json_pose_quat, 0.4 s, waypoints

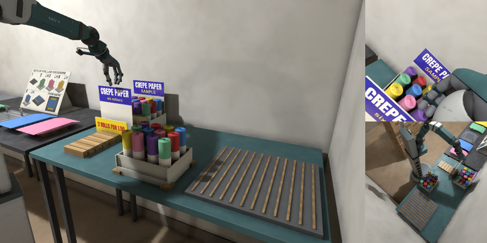R 262 -612 255, -1 -3 -100, 32 -95 3, 22, tips 15 28 125, 21 65 125, 4 65 125. Base. Camera -761 -84 432, 68 -66 -32, -69 -72 0
{"arm": {"position": [0.262, -0.612, 0.255], "rotation": [0.015, 0.987, 0.160, -0.007], "gripper": 0.022, "thumb": [0.015, 0.028, 0.125], "index": [0.021, 0.065, 0.125], "middle": [0.004, 0.065, 0.125]}, "base": [0.000, 0.000, 0.000]}

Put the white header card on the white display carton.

{"arm": {"position": [0.265, -0.613, 0.222], "thumb": [0.015, 0.028, 0.124], "middle": [0.004, 0.066, 0.125]}}
